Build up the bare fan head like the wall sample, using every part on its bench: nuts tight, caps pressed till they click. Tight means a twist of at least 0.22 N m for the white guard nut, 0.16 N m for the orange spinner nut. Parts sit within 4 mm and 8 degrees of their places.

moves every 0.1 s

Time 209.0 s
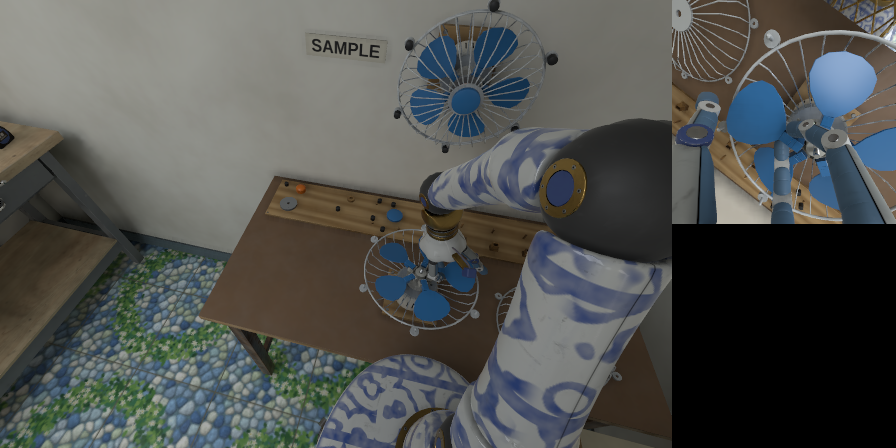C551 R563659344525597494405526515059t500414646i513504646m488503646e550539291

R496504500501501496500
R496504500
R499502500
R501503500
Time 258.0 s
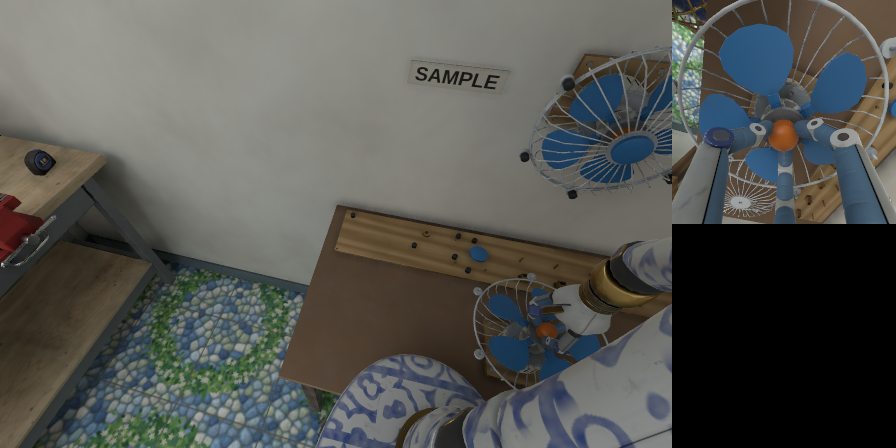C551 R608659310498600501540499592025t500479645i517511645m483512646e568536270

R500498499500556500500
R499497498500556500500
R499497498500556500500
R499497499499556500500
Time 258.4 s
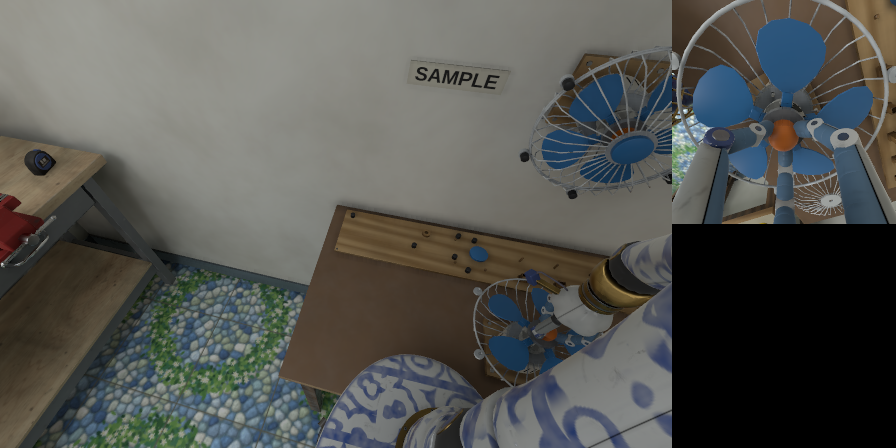C551 R609659310500600502597499523025t500479645i517511645m483512646e566536272

R499497499500556500500t500527484m531475473
R500497499500556500500e498500500
R500498498500556500500
R500498498500556500500
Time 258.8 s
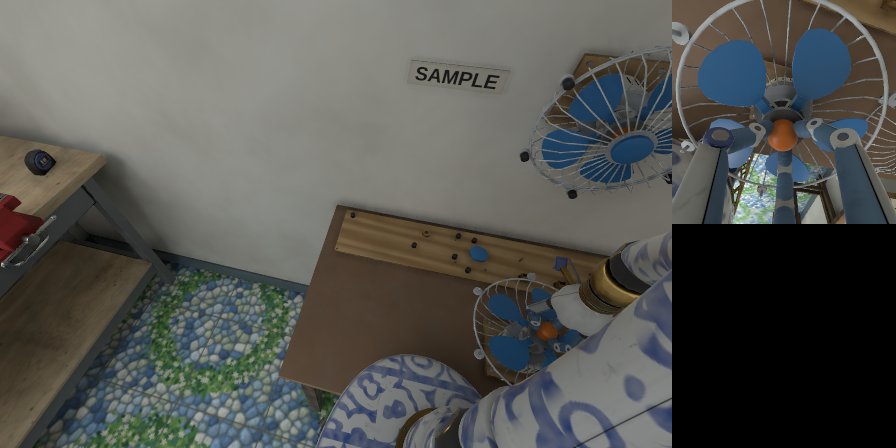C551 R610659310502600501588499452025t500479646i517510645m483511646e566536274

R499498499500556500500
R499498499500555500500i467481475m530476474
R499497499500555500500
R499498500500556500500
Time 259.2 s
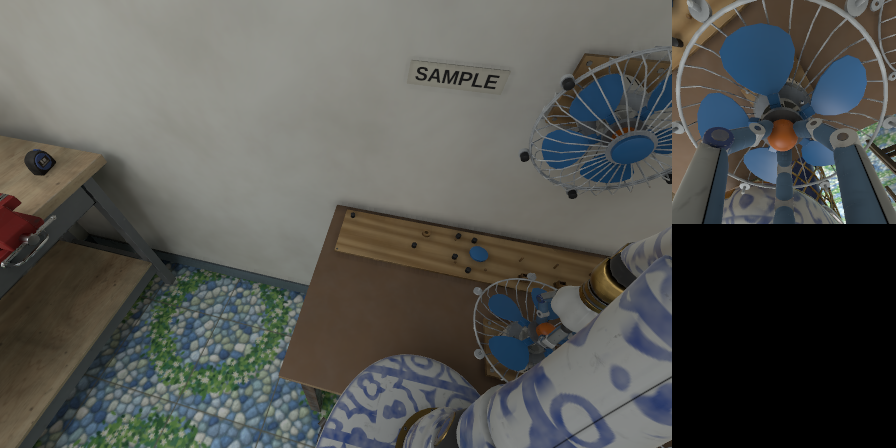C551 R610659309502600500514500401025t500478646i517510645m483511646e564536276

R500498500500556500500
R500498500500556500500
R500498500500556500500
R500498500500554500500
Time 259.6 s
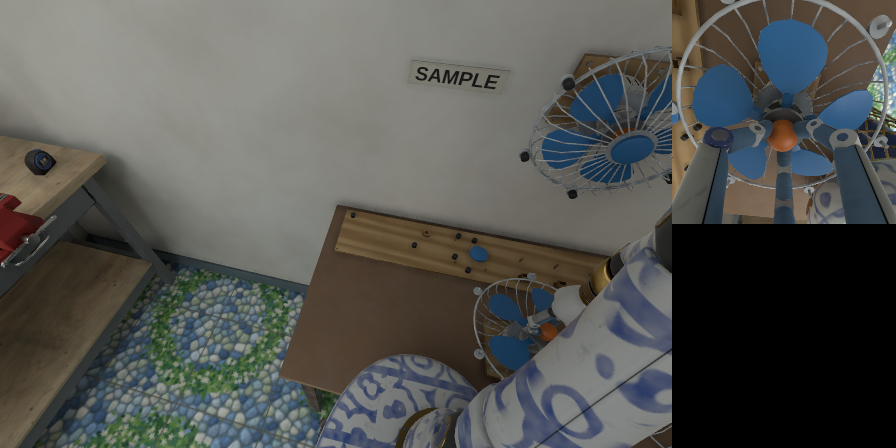C551 R610659309501600499437500423025t500479646i517510645m483510646e562536278

R500498500500542500500e488502514
R500498500500528500500t500528484i469480476m531475474e481504522
R500497500500514500500
hold
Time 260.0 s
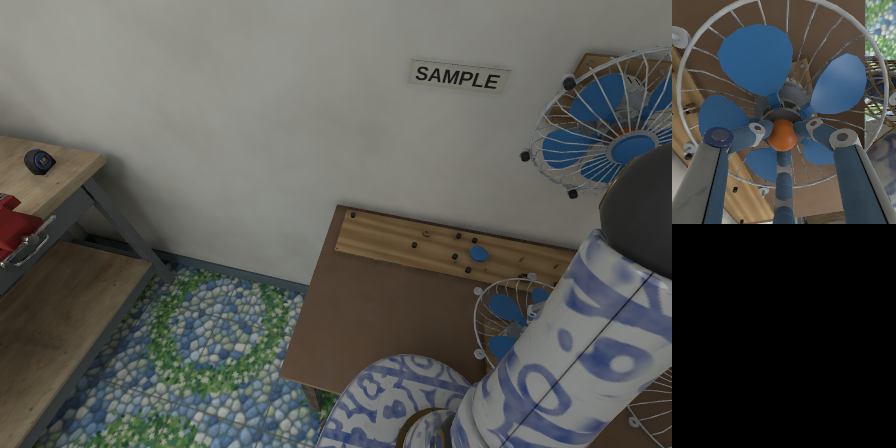C551 R609659308500600499413499450025t500478646i516510645m482510646e557537284

hold
Rt500522489i476484484m526482482
R501497500t500508497i491494496m509493495e496500503
Rt500499500i501500500m499500500e495500504
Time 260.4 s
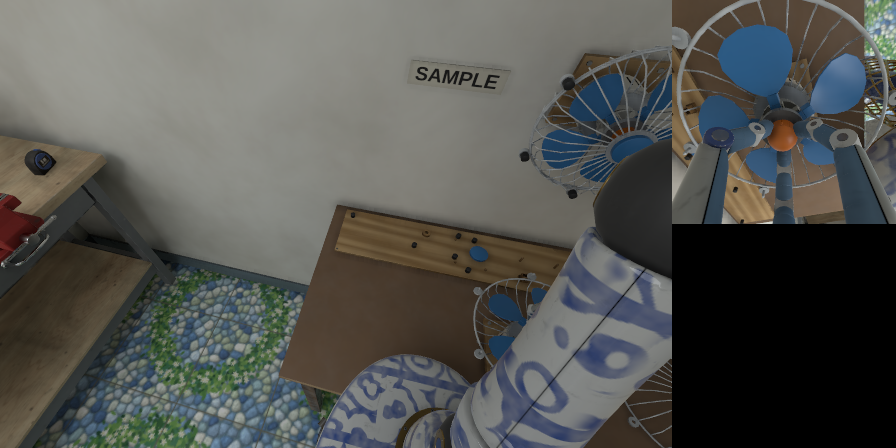C551 R609659308500600498414499450027t500478646i517511646m481511646e557538285

Rt500499500i501500500m499500500
Rt500498499i501500499m499500499
Rt500498499i501500499m499500499
Rt500495499i505502499m496502499
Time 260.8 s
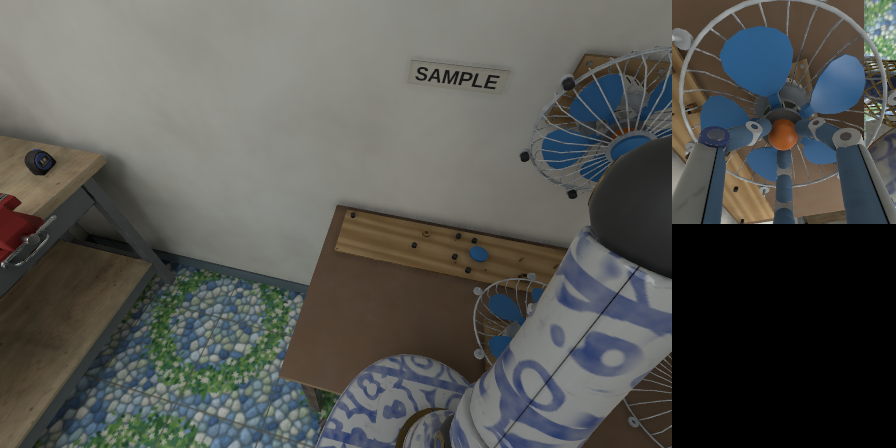C551 R610658308500600498414499450033t500475645i519512646m479512646e556538286

Rt500495501i506503501m495503500
Rt500497501i506503501m495503500
Rt500499501m498501500
R500500500500498500500
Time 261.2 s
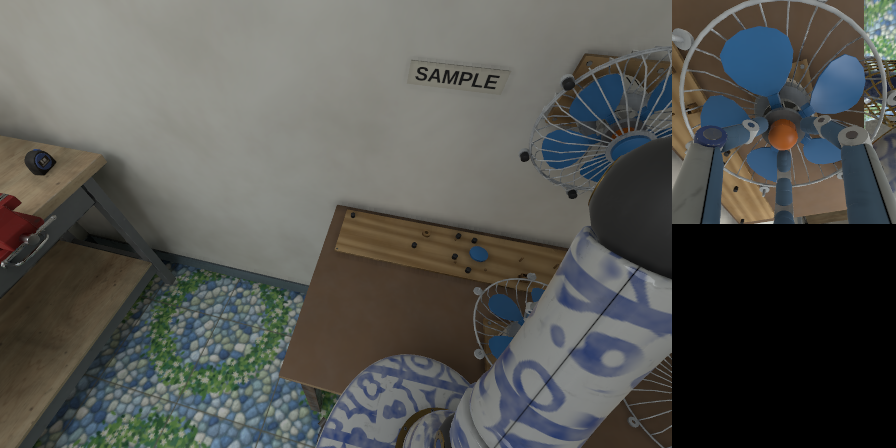C551 R610658308500600499414499449043t500471646i525515646m474515646e556538286

R500500500500487500500
R500499501500473500500
R500499501500458500500
R500500500500449500500
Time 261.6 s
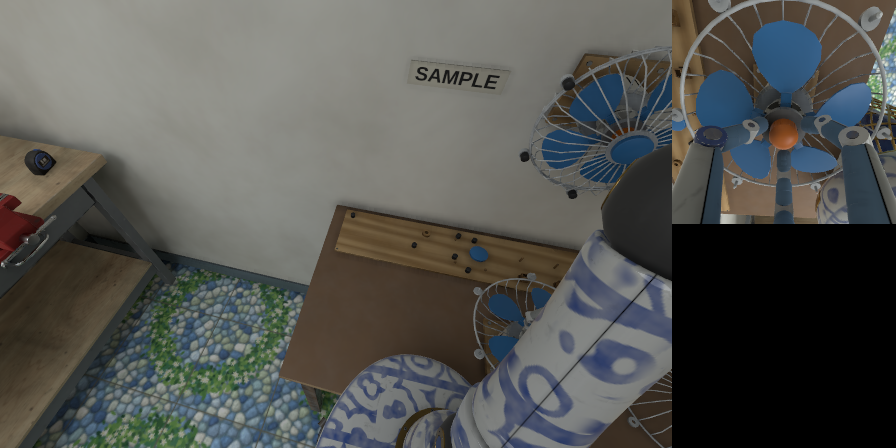C551 R610658309501600499446499416043t500471646i526515646m474515646e557537284

R500500500500445500500
R500500500500445500500
R500500499500444500500
R500500499500444500500
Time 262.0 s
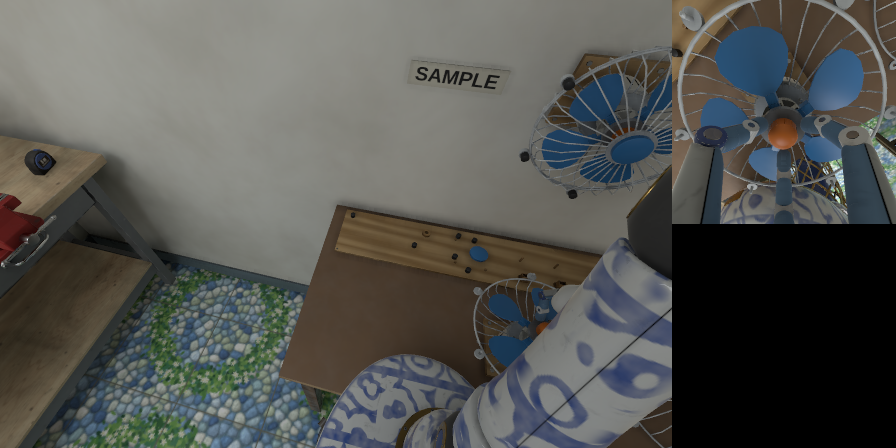C551 R610658309502600500526499403043t500471646i526515646m474515646e560537281

R500499500500445500500
R500499501500445500500
R500500501500444500500
R500500500500444501500
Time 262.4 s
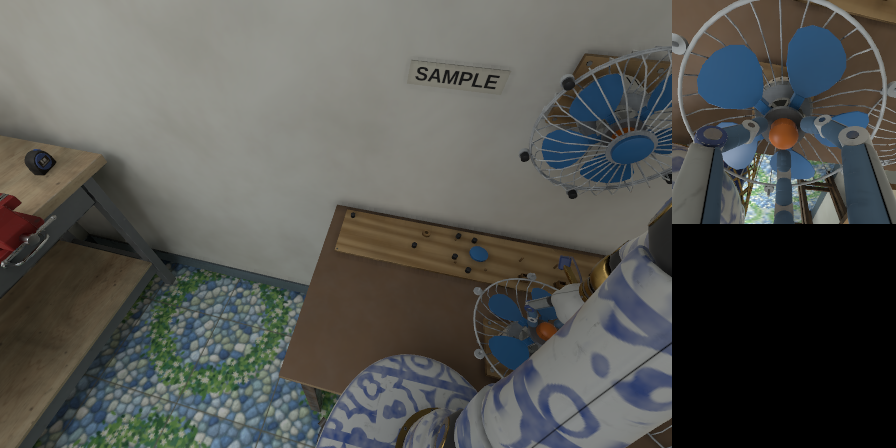C551 R610658310502600501584499445043t500471646i526515646m474515646e561536279

R500500499500445501500
R500500500500444500500
R500500500500444500500
R500500500500444501500
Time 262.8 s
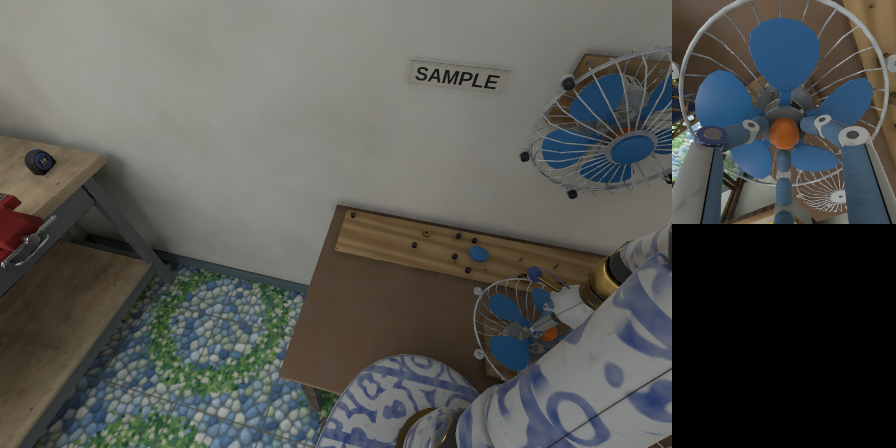C551 R609658310500600501597499524043t500471646i526515646m474515646e563536277

R500500500500444501500
R500500500500444500500
R500499500500444500500
R500499500500445500500
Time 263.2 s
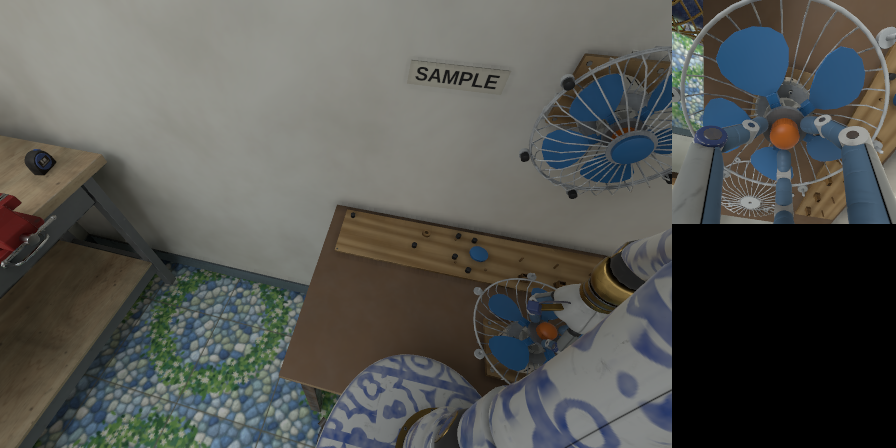C551 R609658310499600501538500593043t500471646i526515646m474515646e565536275

R500500500500445500500
R500500499500444500500
R500500499500444500500
R500499500500445500500
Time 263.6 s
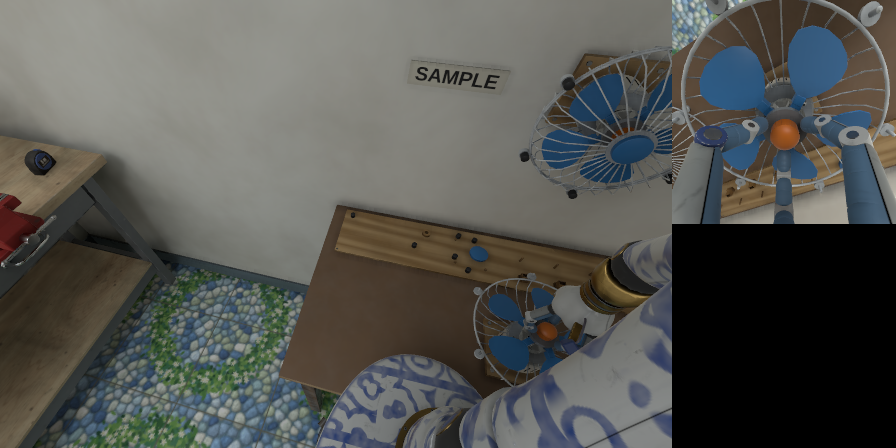C551 R608658309498600500466499594043t500471646i526515646m474515646e566536273

R500500501500445500500
R501500501500444500500
R500500500500444500500
R500500500500444500500
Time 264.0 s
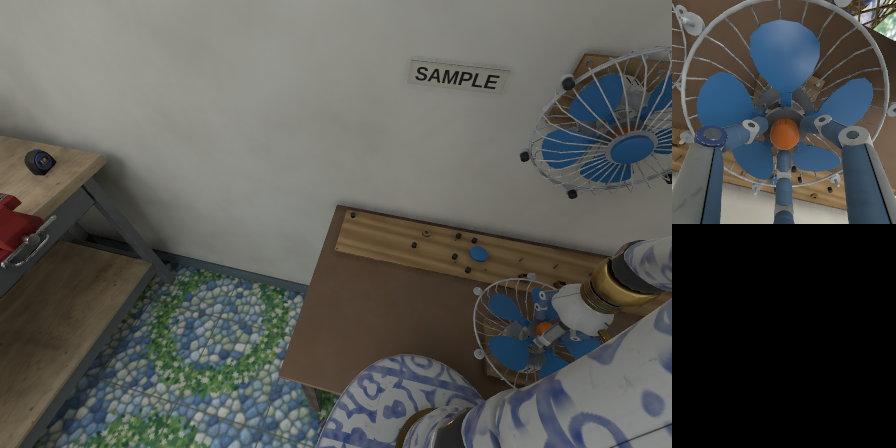C551 R609658309499600499408499539043t500471646i526515646m474515646e568536271

R500500500500444500500
R501500500500444500500
R500500500500445500500
R500501500500447500500e508501492
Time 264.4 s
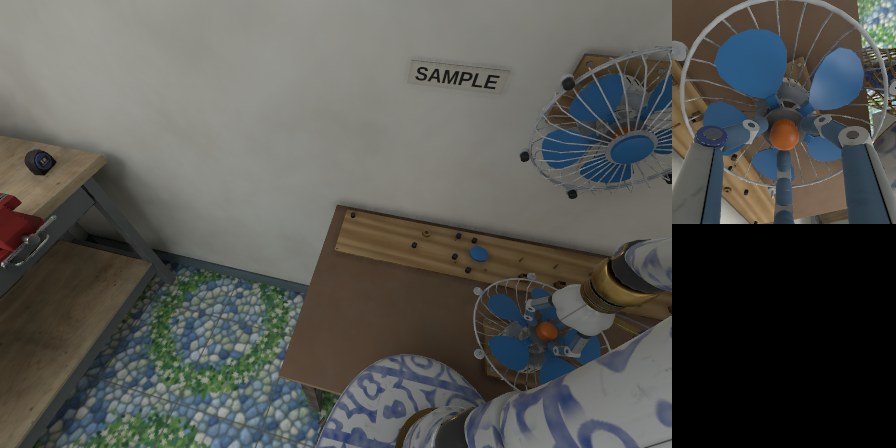C551 R610658309500600498414499450043t500471646i526515646m474515646e570536269

R500501500500458500500e514502485
R500500499500472500500e519504479
R500499500501486500500
hold
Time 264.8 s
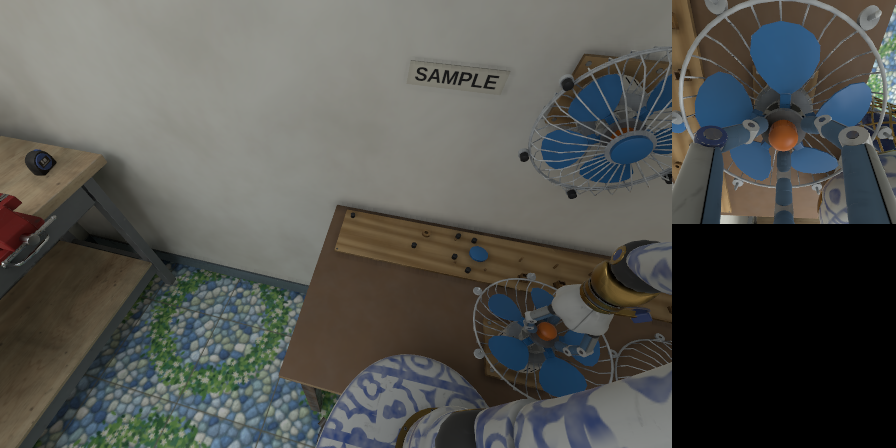C551 R610659309501600499437500422043t500471646i526515646m474515646e575538263

R500500501
hold
hold
hold
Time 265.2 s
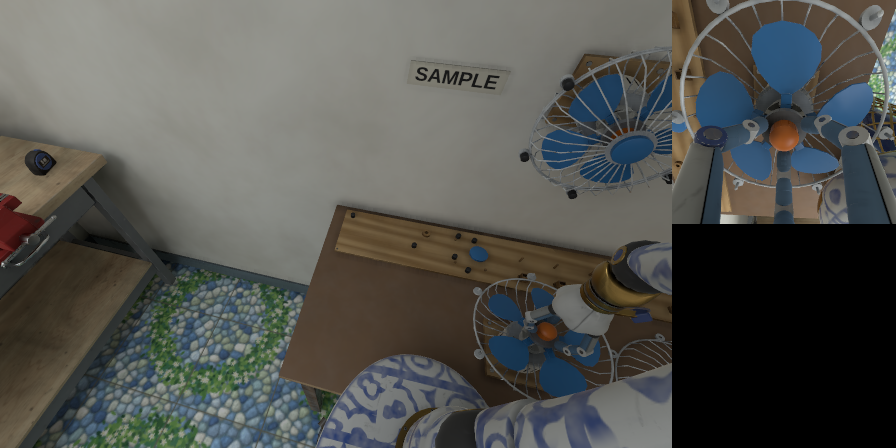C551 R610659309501600499437500422043t500471646i526515646m474515646e576538263

R499500499t500505500i496497500m503498500e502501497
Re503501496
Rt500505500m503498500
Rt500505500i496498500m504498500
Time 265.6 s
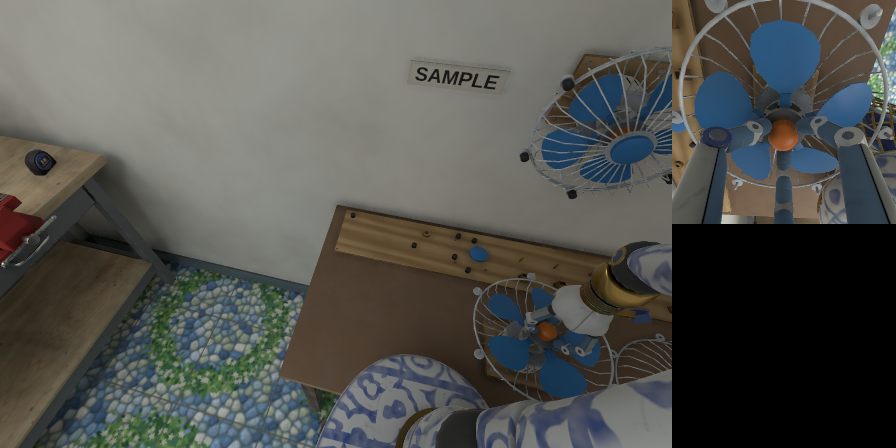C551 R610659309501600499437500423035t500476647i522513646m477513646e576538262

Rt500499500i496498500
Rt500499500i496498500m503498500
Ri496498500m504498500
R500499500500502500500i498499500m499501500e503501497
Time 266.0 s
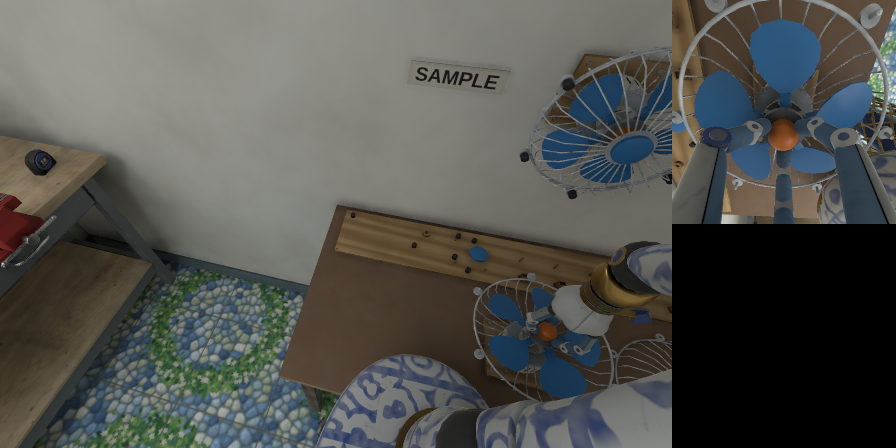C551 R610659309501600499436500423031t500475647i519511647m479511647e576538262

R500499500500514500500t500512495i486492493m513493494e504502495
R500500500500528500500t500522489i474485483m526485484
R499500500500542500500t500522489i474485482m526484483
R499499500499553500500t500521490i473486482m526483483
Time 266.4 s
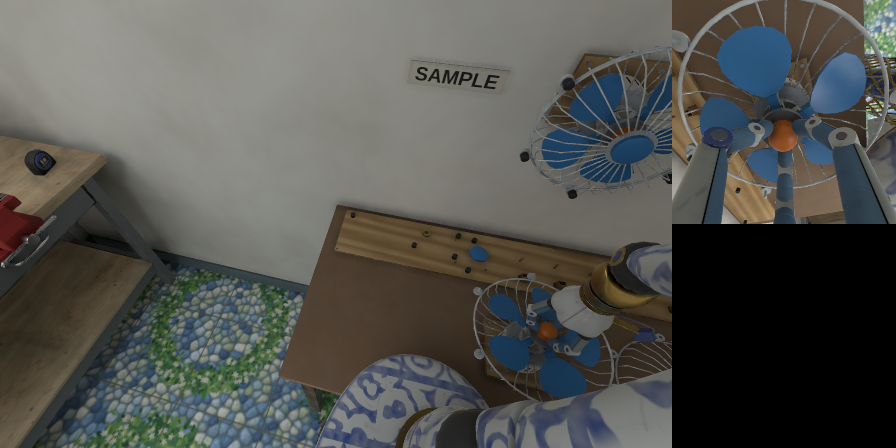C551 R609659308500600499412500452026t500478645i518508646m482512646e576538262

R500498500499557500500t500524488i470486479m528481480
R500498500500558500500t500526486i467485476m531480477
R500498500500558500500t500527485i465484474m532478475
R500498500500558500500
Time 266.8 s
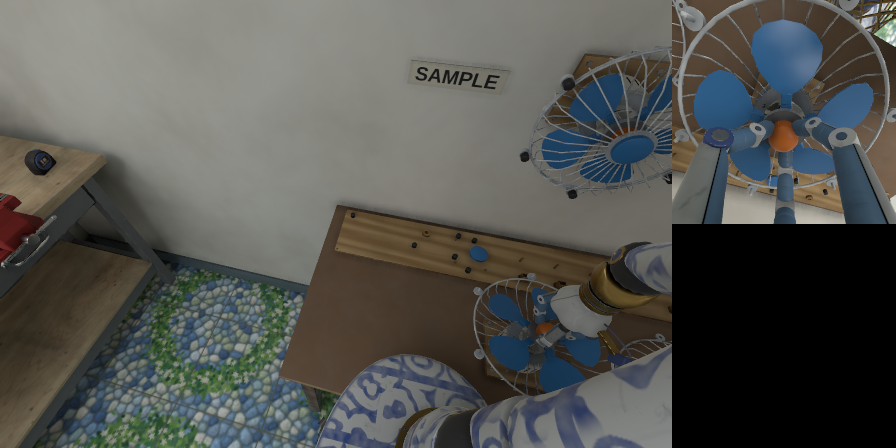C551 R609659308499600499406499535025t500479645i517508645m482512645e573537265

R500498501500557500500m532478474
R500497501500558500500
R500497500500557500500
R500497500500557500500
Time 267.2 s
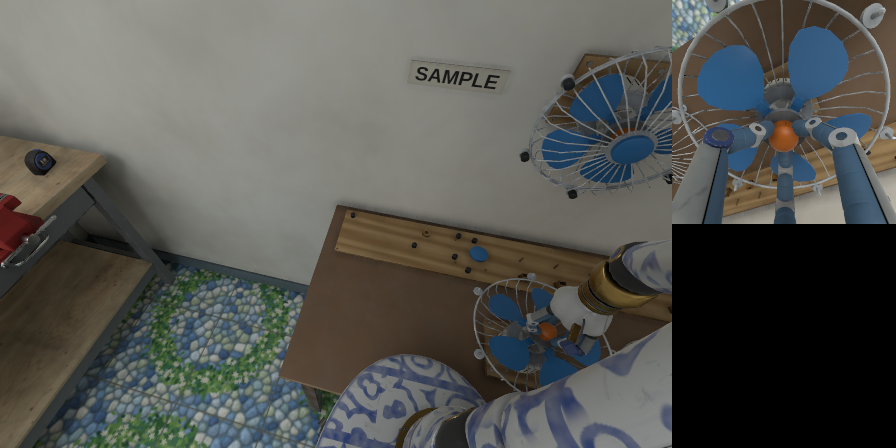C551 R608659309498600500474499597025t500479645i517508645m482513645e570536268

R501497500500558500500
R501497500500558500500
R501497499500558500500i464485474m531477474
R501498499500557500500
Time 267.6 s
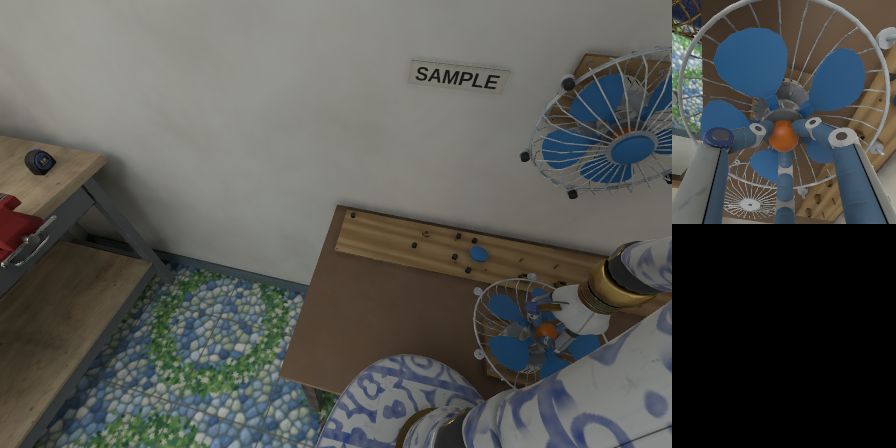C551 R608659310499600501557500582025t500480645i518509646m482513645e568536271

R501498499500558500500
R501498499500558500500
R500498499500558500500
R500498499500558500500
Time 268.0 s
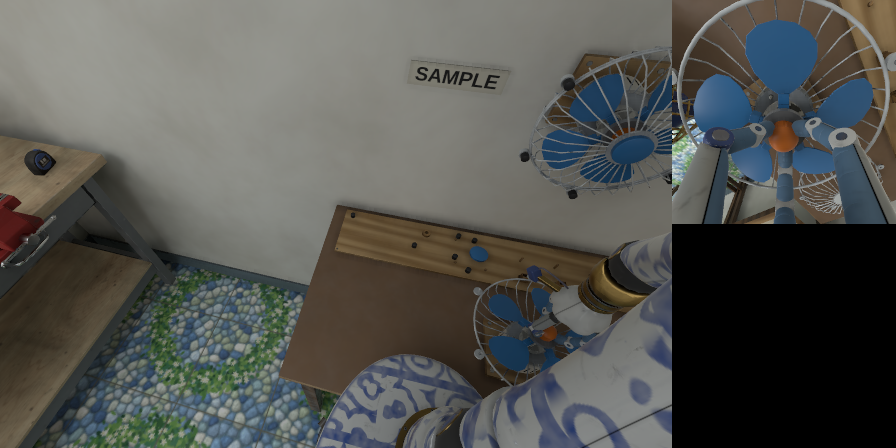C551 R609659310500600502599500511025t500480645i517509645m482512645e567536273

R500497498500558500500
R500497498500558500500e497499500
R500497498500557500500i464486474m531476474
R499497498500558500500
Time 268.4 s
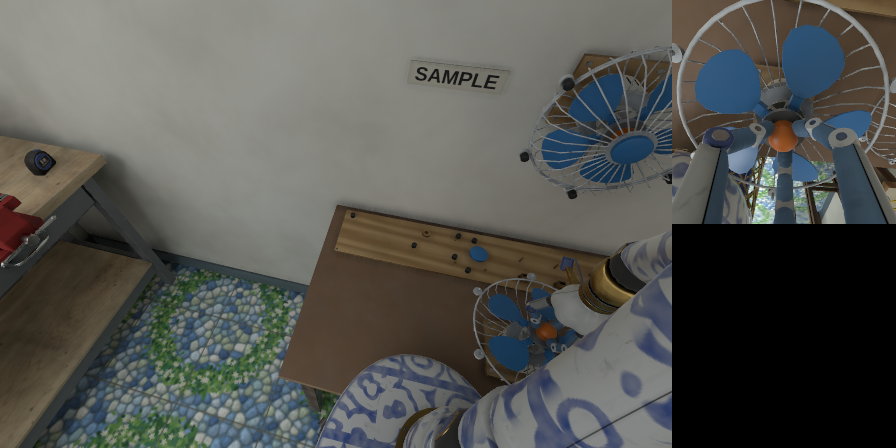C551 R610659310501600501573500432025t500479645i517509645m482512645e565536274

R499496499499558500500
R499496499499557500500
R499497499500558500500
R499497499500556500500
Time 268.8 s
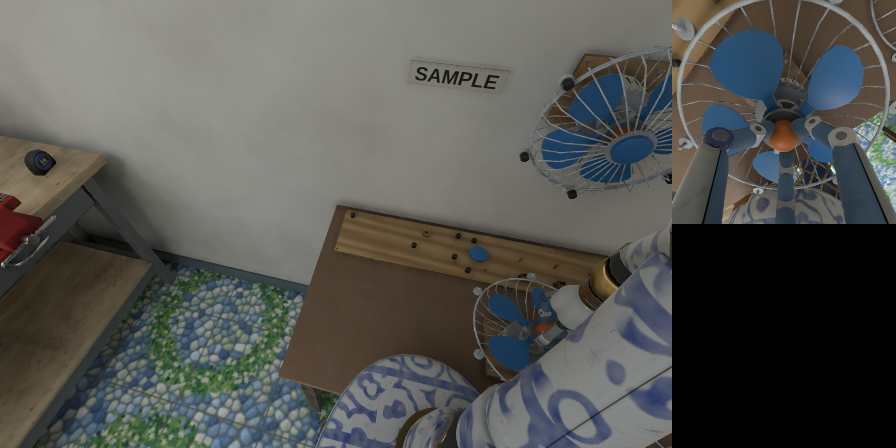C551 R610659309502600500498500400025t500480645i518506645m484514645e564536277

R499497500500544500500i462489474m530474474
R499496500500530500500i460493473m527471474
R499496499500516500500i459496474m525468474
Rt501525485i459498474m523466474
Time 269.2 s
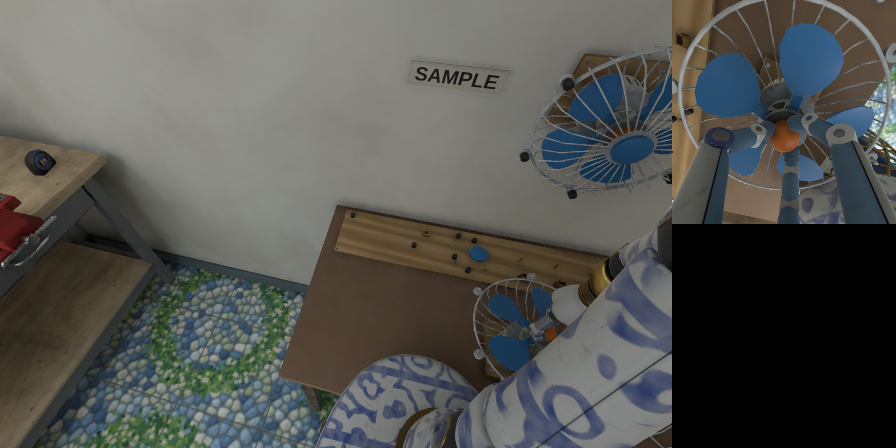C551 R610659309502600499462500407025t500480645i520501645m488518645e562537278

Rt501525485i458500474m522465474
Rt501525485i458501474m521464474
Rt501519490i465500481m519470481
Rt500507497i489498496m508491496
Rt500499500i501500500m500501500
Rt500499500i501501500m499500500
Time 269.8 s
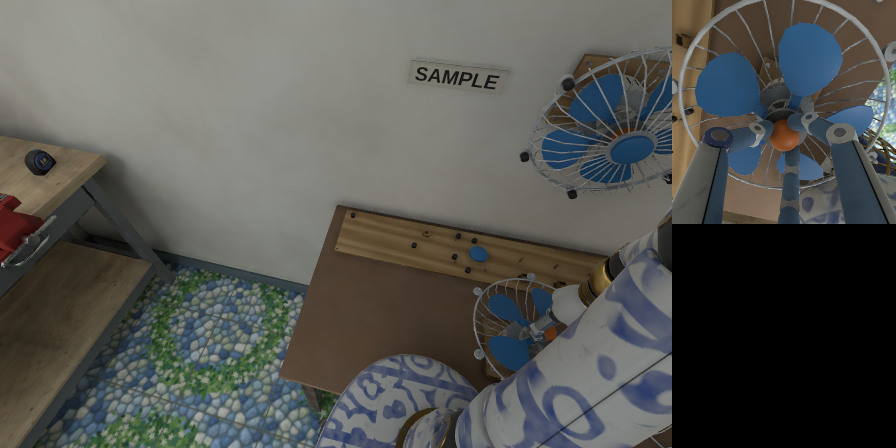C551 R610659309502600499462500408029t500478646i523501645m488520645e562536278

Rt500499500i500502500m498500500
Rt500499499i500502499m498500499
R500499500t500495500i504506500m493501500
Rt500487500i510514500m486504500
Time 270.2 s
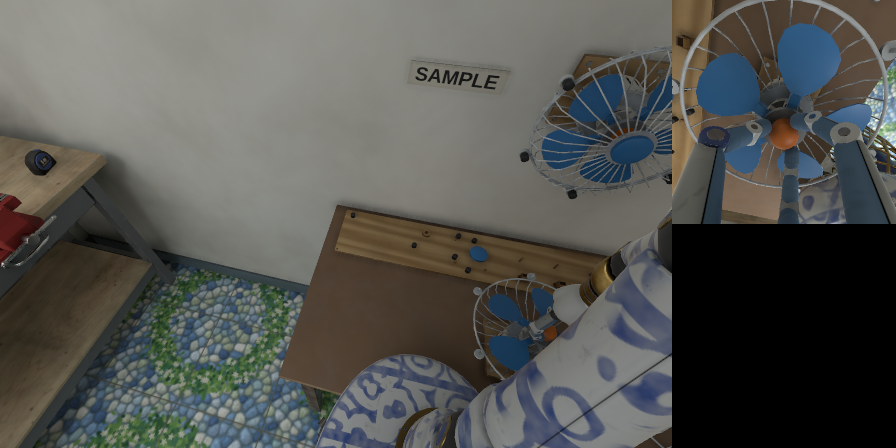C551 R610658309501600499461500408033t500475645i524503645m485520645e562536278

Rt500481501i515518501m480502502
Rt500480501i515516501m479504501
Rt500482501i515513501m480505501
Rt500482500i514510500m482507500
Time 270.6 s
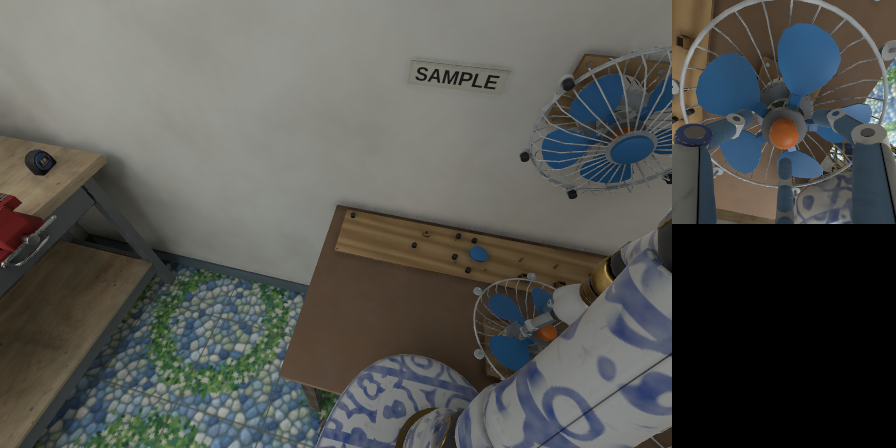C551 R610658309501600499461500408081t500450647i542523647m460525647e562536278

Rt500482500i515510500m483508500
Rt500482500i516510500m483509500
Rt500482500i516510500m483509500
Rt500481500i516510500m483509500
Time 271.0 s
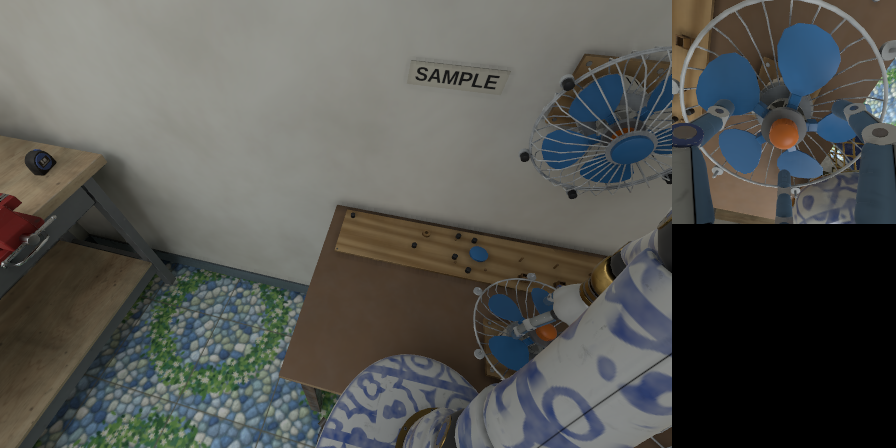C551 R610658309501600499461500408126t500427647i561535647m439535647e562536278

Rt500489500i513507500m487507500
Rt500494499m493504499
hold
hold
